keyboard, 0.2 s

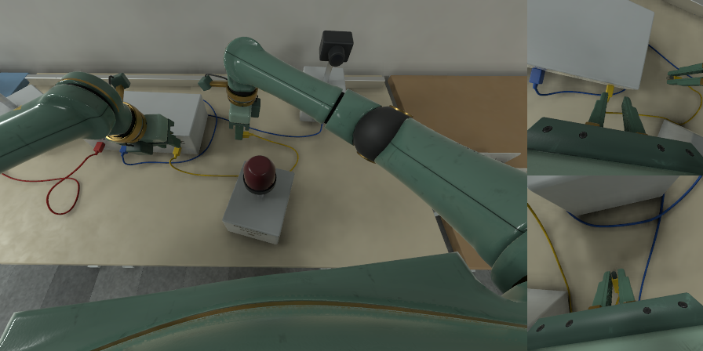R -67 470 387, -14 99 -4, 1 4 100, 12. L -224 416 312, 14 91 38, 99 -13 -6, 26. Base. Camera 511, 0 88 47, 100 0 0

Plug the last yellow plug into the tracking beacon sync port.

R> d1 r11 s1 k3 e7 x12
